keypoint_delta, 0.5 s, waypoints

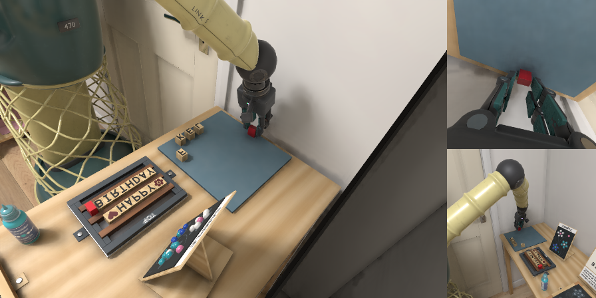R 142 487 589, 20 94 27, -80 0 60, 31. Camera 536, 7 71 70, 99 -10 0

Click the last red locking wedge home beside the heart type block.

R500500500486500510515500488
